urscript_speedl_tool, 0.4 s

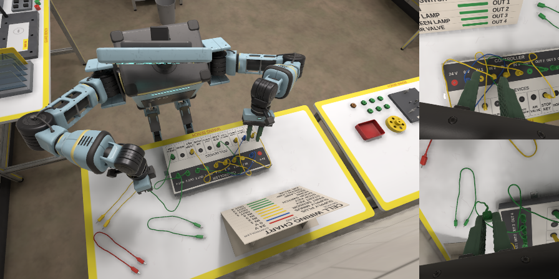R -171 821 227, 10 99 -11, -32 14 94, 12. L 227 774 420, -2 90 -43, -100 0 4, 28. Base. Camera 1056, 6 88 46, 100 -7 0

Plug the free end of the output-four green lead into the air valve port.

speedl(in_tool([-0.010, 0.043, -0.009, -0.07, 0.16, -0.64]), a=5) # right
rq_move(255) # right
speedl(in_tool([0.000, 0.000, 0.000, 0.00, 0.00, 0.00]), a=5) # left
rq_move(191) # left
set_base([0.000, 0.000, 0.000])
